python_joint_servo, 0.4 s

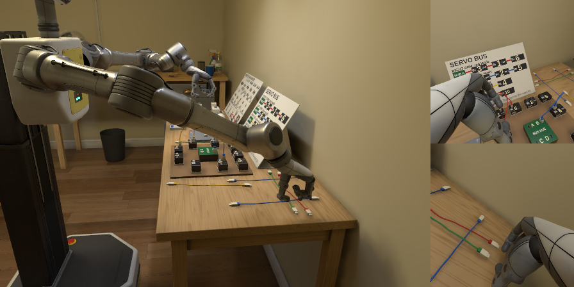R joints 73 57 -96 67 75 -29 41, 819 -422 819, -1 1 -100, 100 0 -1, 13, tips 16 30 122, 18 72 124, 7 47 80, -11 44 71. L joints 57 68 -54 133 53 -65 90, 599 148 1011, -1 -41 -91, -100 0 1, 16, tips 16 -28 122, 18 -73 124, 7 -47 80, -11 -44 71. Torso joints 678. Base. Camera 488 -1171 1285, 12 93 -35, 99 -12 1
right.servo_j([1.269, 0.993, -1.675, 1.173, 1.308, -0.514, 0.724])
right.gripper.move(0.013)
right.move_thumb(0.016, 0.030, 0.122)
right.move_index(0.018, 0.072, 0.124)
right.move_middle(0.007, 0.047, 0.080)
right.move_ring(-0.011, 0.044, 0.071)
left.servo_j([0.997, 1.187, -0.941, 2.319, 0.919, -1.129, 1.567])
left.gripper.move(0.016)
left.move_thumb(0.016, -0.028, 0.122)
left.move_index(0.018, -0.073, 0.124)
left.move_middle(0.007, -0.047, 0.080)
left.move_ring(-0.011, -0.044, 0.071)
torso.move(0.678)
base.move(0.000, 0.000, 0.000)

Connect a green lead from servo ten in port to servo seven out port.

right.servo_j([1.256, 0.974, -1.674, 1.137, 1.308, -0.501, 0.708])
right.gripper.move(0.012)
right.move_thumb(0.016, 0.031, 0.122)
right.move_index(0.018, 0.071, 0.123)
right.move_middle(0.006, 0.047, 0.079)
left.servo_j([0.995, 1.188, -0.940, 2.319, 0.918, -1.126, 1.567])
left.move_middle(0.007, -0.047, 0.081)
